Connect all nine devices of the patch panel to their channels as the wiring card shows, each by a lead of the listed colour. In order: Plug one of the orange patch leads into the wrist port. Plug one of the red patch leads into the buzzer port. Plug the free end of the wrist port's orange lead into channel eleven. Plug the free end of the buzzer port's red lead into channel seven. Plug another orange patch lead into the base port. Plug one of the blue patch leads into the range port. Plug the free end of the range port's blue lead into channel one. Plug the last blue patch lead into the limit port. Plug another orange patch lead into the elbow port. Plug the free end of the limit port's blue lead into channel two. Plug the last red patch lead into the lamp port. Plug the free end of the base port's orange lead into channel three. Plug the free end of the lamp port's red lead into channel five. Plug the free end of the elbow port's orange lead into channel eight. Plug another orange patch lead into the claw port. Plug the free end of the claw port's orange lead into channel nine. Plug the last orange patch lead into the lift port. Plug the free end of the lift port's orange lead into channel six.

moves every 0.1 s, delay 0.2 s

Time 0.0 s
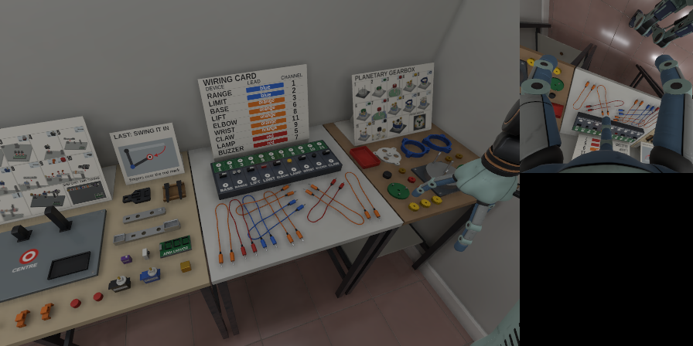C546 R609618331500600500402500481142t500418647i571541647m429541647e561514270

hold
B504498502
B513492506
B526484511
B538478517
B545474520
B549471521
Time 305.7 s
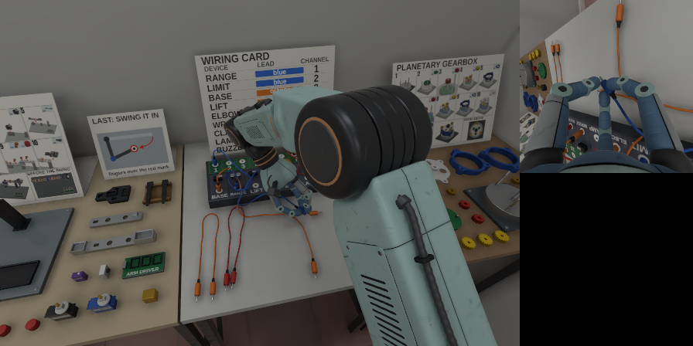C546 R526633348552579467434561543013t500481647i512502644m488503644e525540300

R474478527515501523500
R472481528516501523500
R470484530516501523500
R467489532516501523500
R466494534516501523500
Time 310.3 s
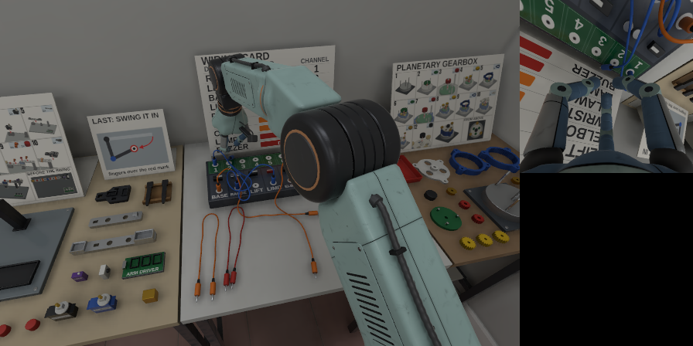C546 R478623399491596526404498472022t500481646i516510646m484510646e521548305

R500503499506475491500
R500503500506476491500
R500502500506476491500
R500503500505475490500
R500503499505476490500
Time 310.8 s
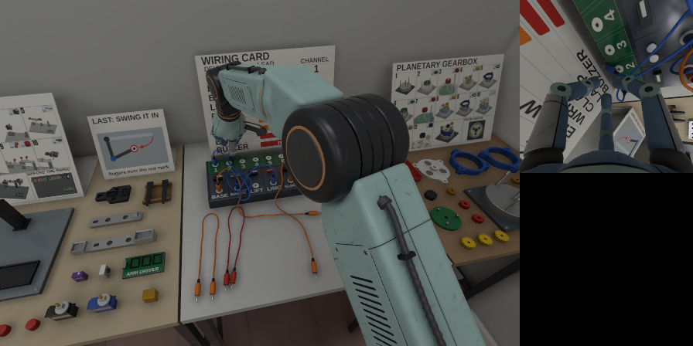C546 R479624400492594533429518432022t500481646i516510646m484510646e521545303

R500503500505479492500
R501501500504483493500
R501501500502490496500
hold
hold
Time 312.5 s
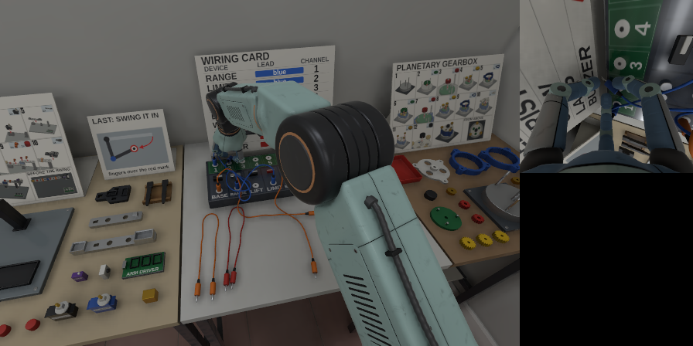C546 R478635402494593537464533413022t500481646i516510646m484509646e520549305

hold
hold
hold
R500500498503498497500
R501501497506497493500m500501501
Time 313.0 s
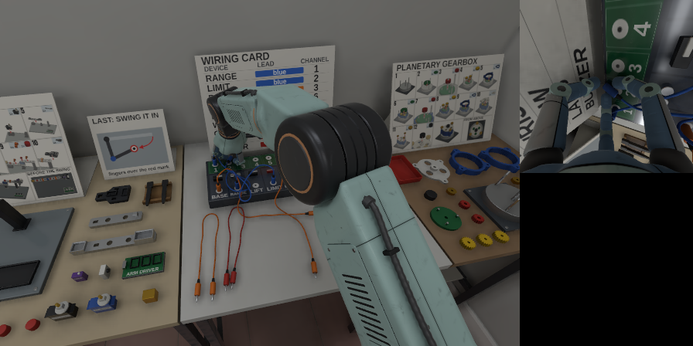C546 R478637402494593537464533413022t500481646i516510646m484509646e519549305

R502501496507496492500
R502501497507496492500
R503501497508496491500
R503501497508496491500
R502501497507496492500
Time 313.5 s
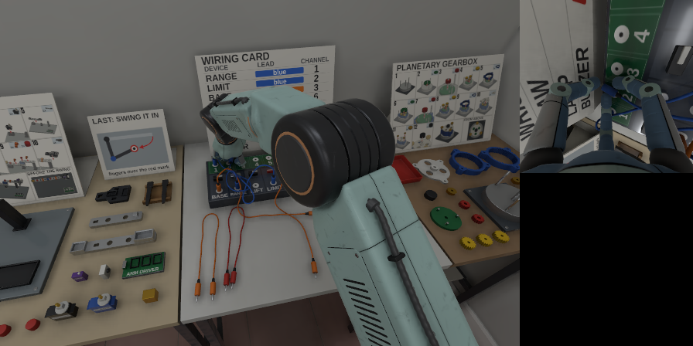C546 R479638401502589545473544414022t500481646i516510646m483510647e518547303

R501501497507496493500m501500499
R501501498504498495500
hold
R500500500
hold
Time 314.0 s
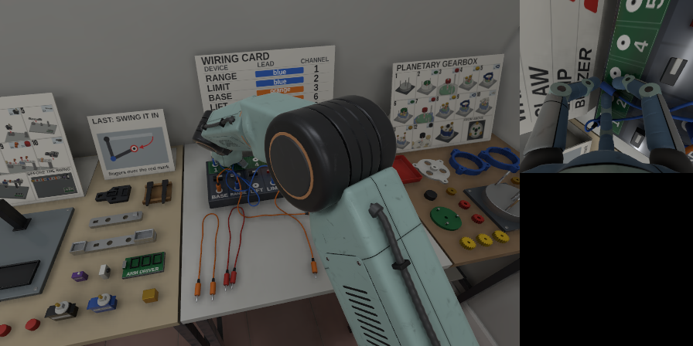C546 R481638399510582556486557419022t500481646i516510646m484509647e516544300

hold
Rm499501500
R500500500501500500500
R500500499505498499500
R499500498509496499500
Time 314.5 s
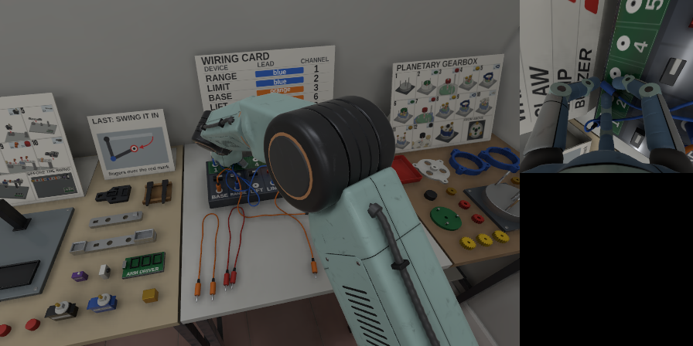C546 R481638399510582556486557419022t500481646i516510646m484509646e516544300

R499500498510495499500
R499500498509496499500
R499503499506497499500m500500501
R499505499
R500504500
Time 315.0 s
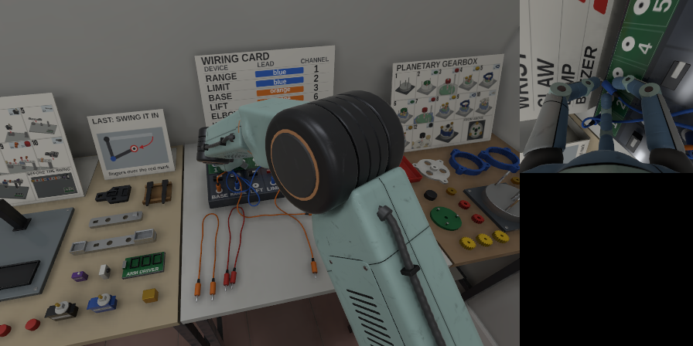C546 R480638399508574567492568427022t500481646i516510646m483510646e517542297

R500504500
Rm500502500
R500503501m499503501
Ri500503501m499504501
hold
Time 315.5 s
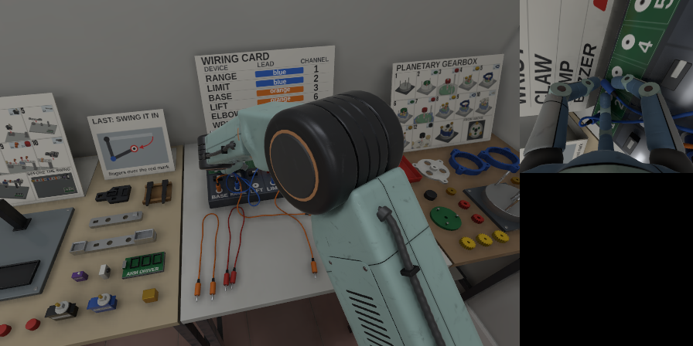C546 R480639399507572569493569428021t500481646i516507646m484507646e516542298

Ri491497500m509497500
Ri484493492m517492491
Ri485493492m516493491
Ri489497494m511497493
Ri490501496m510501496
Rm510502497
hold
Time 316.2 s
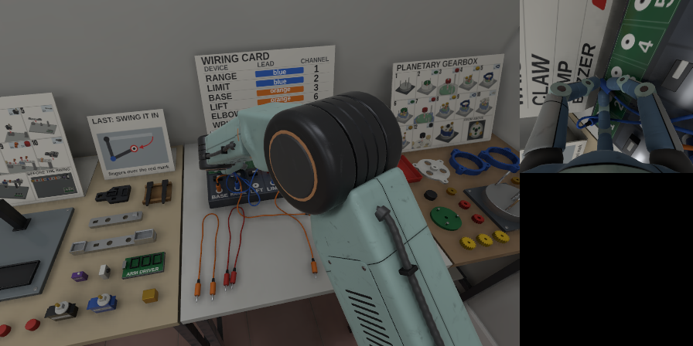C546 R480639399507572569493569428013t500481646i512502644m489502644e516542298

hold
hold
hold
R501494500
R501488500500501501500
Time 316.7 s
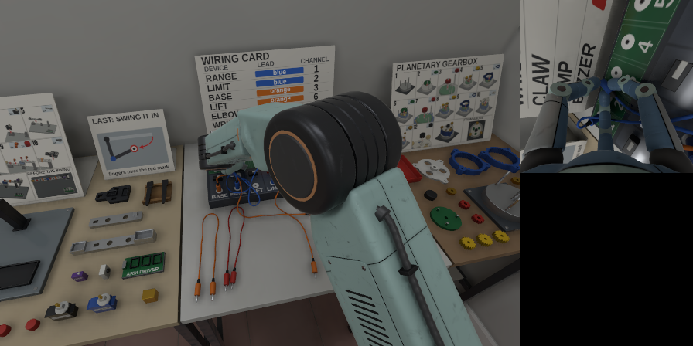C546 R480639399507572569493569428013t500481646i512504645m488504645e516542298

R501484500499504504500
R501482500497508507500
R501483501495513511500
R500487500494516514500
R500490500492518516500
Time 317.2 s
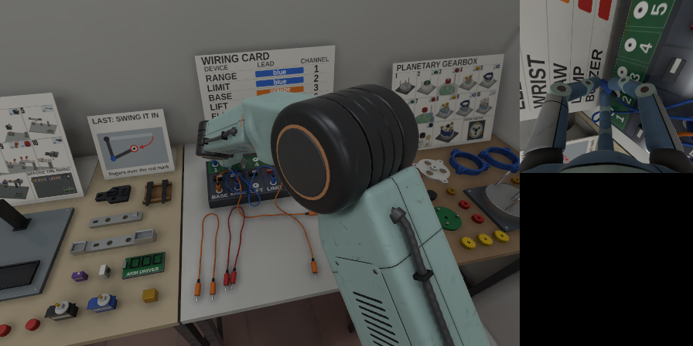C546 R480632399507575566481566427014t500481646i512504645m488504645e518539296

R500491501491518517500
R499492501491517518500
R499493500491517518500
R500493501490516518500
R500494501489516519500
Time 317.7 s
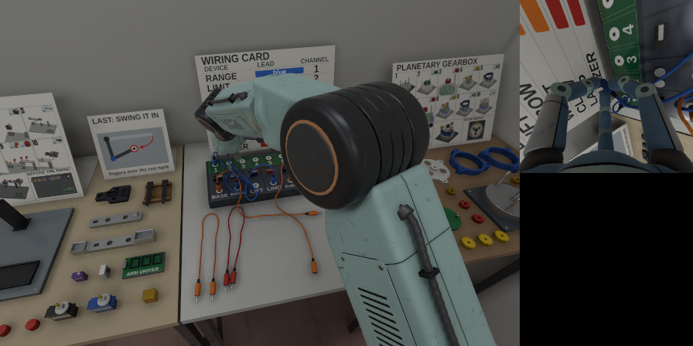C546 R480627399502585552439542433014t500481646i512504645m488504645e520539297

R500496501489515519500
R500496500489515519500
R500497500488514519500
R500498501488513519500
R501499501488513519500
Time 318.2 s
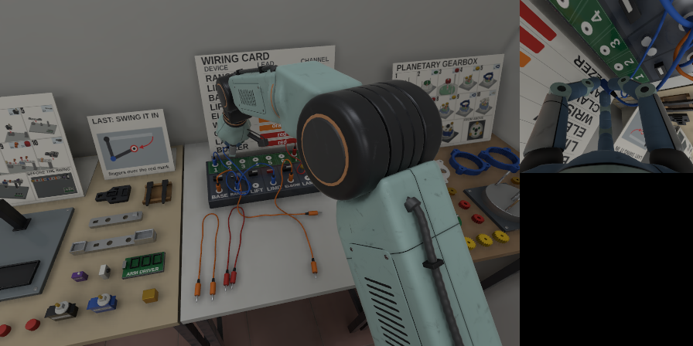C546 R480624399483592537413503452014t500481646i512504645m488504645e525540299

R501499500488513520500
R501500500487513520500
R501501500487512520500
R500501501487512521500
R500503500487512521500
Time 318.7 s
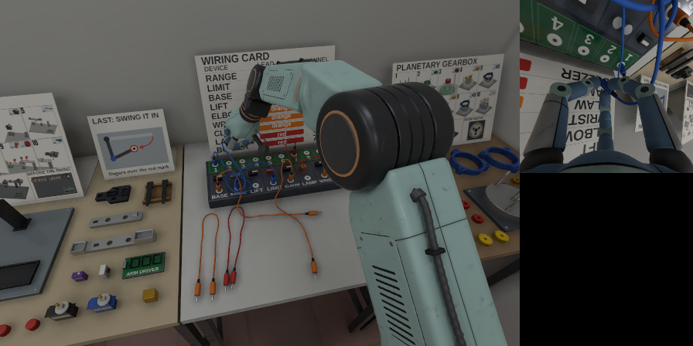C546 R479624398457587523410462479014t500481646i512504645m488504645e530542304

R500504501488511519500
R500505501489510518500
R500510500492508514500
R499514499494505510500
R497514499497502505500
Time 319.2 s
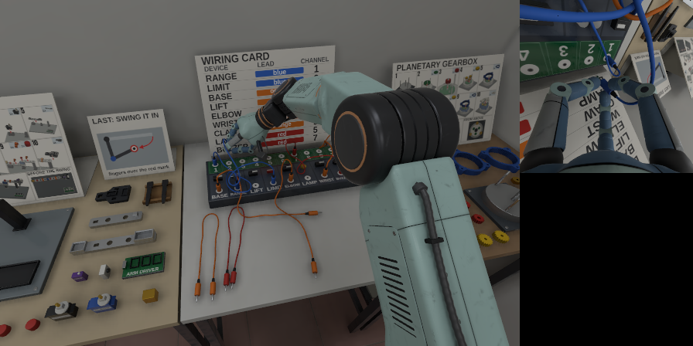C546 R479626399433572518428431509014t500481646i512504645m488504645e536546308

R497514500
R498508500
hold
hold
hold
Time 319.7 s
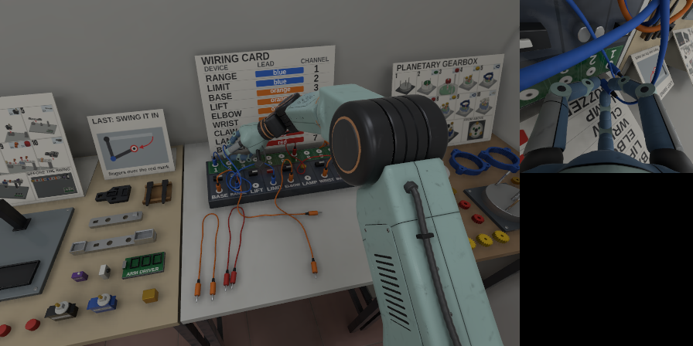C546 R477632398429568517433427514014t500481646i512504645m488504645e537549311

hold
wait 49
R501501500
R502504501497500501500
R503507502495500503500
R502507502
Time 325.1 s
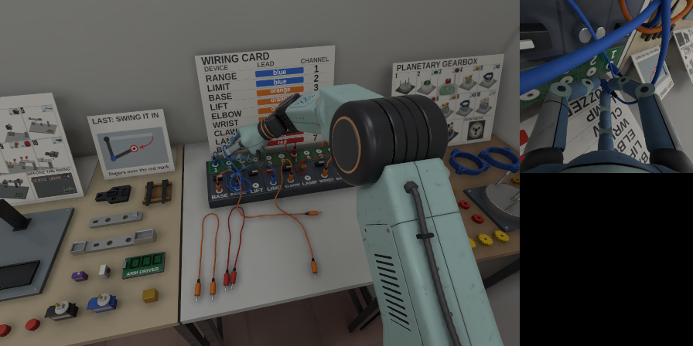C546 R478632398429568517433427514014t500481646i512504645m488504645e537549311

R500504501
R499503500
R499503500
R499504500
R500504500
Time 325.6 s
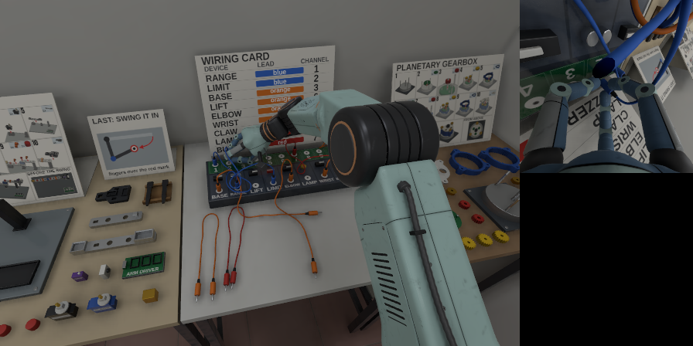C546 R478635399427567514435426517014t500481646i512504645m488504645e537552313

hold
R500502500
hold
hold
hold
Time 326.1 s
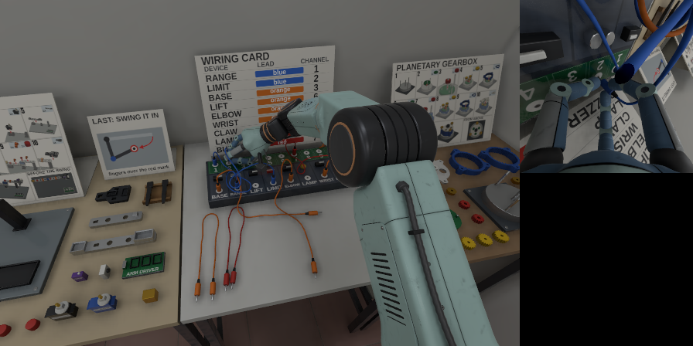C546 R478636399427567514435426517014t500481646i512505645m489505645e537553313

R499501500499500493500
R499502500498500487500
R499504500499500491500
R501507500
hold
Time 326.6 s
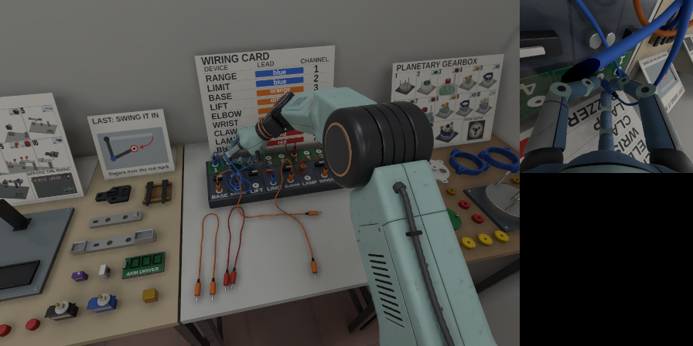C546 R478636399434574513428433518014t500481646i512506645m489506645e535553313

R500504500
hold
hold
R499502500499500499500t500497500i507505501m492504501
R499500500t500497501i508506502m491505502
R497495501t500497501i509506502m490506502
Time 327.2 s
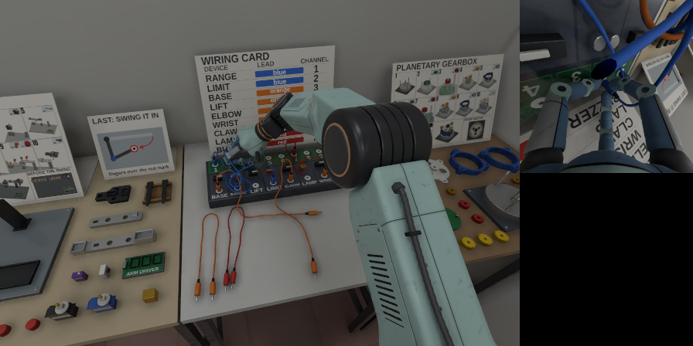C546 R478637399435575513427434518014t500482646i512506645m489507645e535553313

R495490501m495503501
R496491500i501500500m500500499
R498495500t500501500i499499500m502499500
R500498500i498498500m502499500
Ri498499500
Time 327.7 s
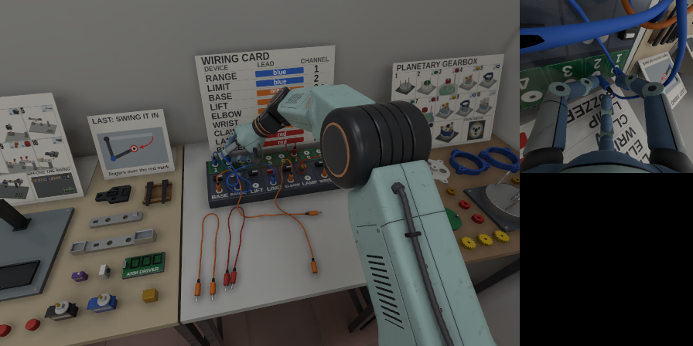C546 R477634399436576513427435518029t500479647i520512647m480511647e534552312

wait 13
Ri501501500
Rt500503500i487493496m512493497
Ri483490491m517490491
Ri483490491m517490491
Ri484491489m516491489
R500500500t500502499i484493489m517493489
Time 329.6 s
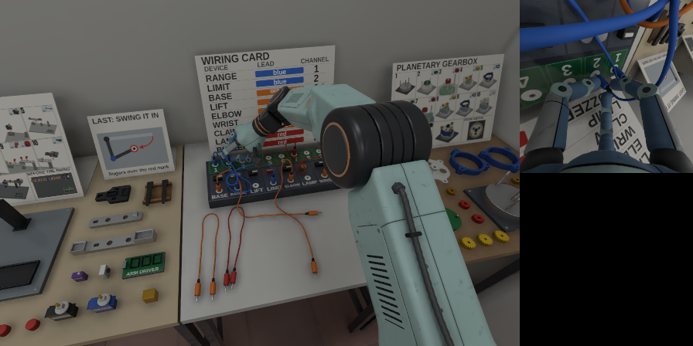C546 R477634399436575513427434518011t500482647i509505644m490506645e534552312

Rt500504498i483494488
Rt500506497i484495489
Rt500508497m516495489
R500500500t500509496
Rt500510496
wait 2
R498502501
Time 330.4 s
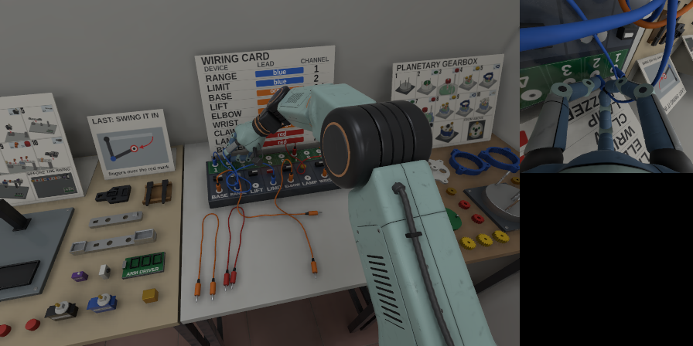C546 R477634399436576513427435518008t500482647i508502642m491503643e534552312

R497505501
R497508500t500501500
R497511500t500500501
R497512500m516492489
R497512501
